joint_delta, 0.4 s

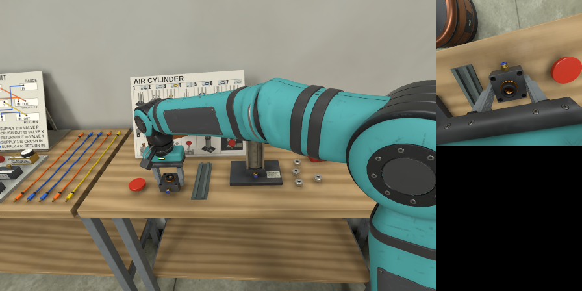R joints -38 8 99 0 73 52, 590 407 29, 0 0 -100, 25 97 0, 59. Base. Camera -18 317 539, 83 -10 -56, -17 -98 -9

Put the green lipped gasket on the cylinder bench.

R500502502500497500515 B500500500
